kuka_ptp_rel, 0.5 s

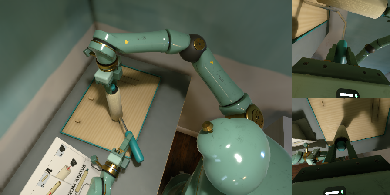R joints 136 15 -107 64 -99 119 -5, 586 -107 287, -1 1 -100, 19 -98 -1, 33. L joints 100 46 -114 119 -124 -27 -60, 443 -11 150, 6 -100 0, 0 0 100, 31. Torso joints 215. Base. Camera 271 217 911, 24 -48 -84, -86 -51 5

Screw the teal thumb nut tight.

R: PTP_REL {A1 0.00, A2 -0.09, A3 -0.08, A4 -0.09, A5 -0.01, A6 0.08, A7 -0.07}
R: GRIP(21.9)
L: GRIP(21.2)
